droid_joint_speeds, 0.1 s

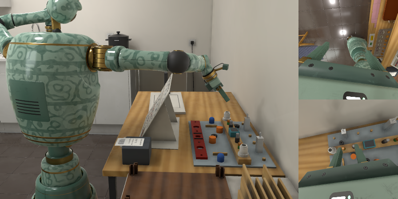R joints 88 93 -91 94 77 -83 -76, 405 -698 188, 21 -56 -80, -94 -34 -1, 37. L joints 145 60 -116 115 157 -118 91, 394 295 369, 0 -1 -100, 0 -100 1, 110. Torso joints 330. Base. Camera -1058 -908 609, 88 37 -28, 38 -92 -2

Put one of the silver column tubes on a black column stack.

[-0.18, 0.27, -0.12, -0.38, -0.05, 0.75, -0.63, 0.66, 0.00, 0.00, 0.00, -0.01, 0.00, 0.00, 0.00, 0.00, 0.000, 0.000, 0.000, 0.00]
